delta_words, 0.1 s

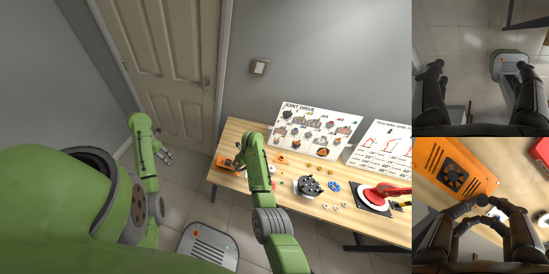R 200 728 353, 0 100 -1, 92 1 38, 19, tips 18 -13 149, 18 22 149, -18 5 139, -18 -6 140. L -254 627 364, 0 100 0, 94 0 -35, 126, tips 18 74 147, 18 -74 147, -18 -74 147, -18 74 147. Base. Camera 792, 0 79 62, 100 0 0

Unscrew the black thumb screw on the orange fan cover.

R right 2 up 3 away 2 tipaway 0 close 15t500520492i500483495m500485491r500515491 L right 0 B500500500
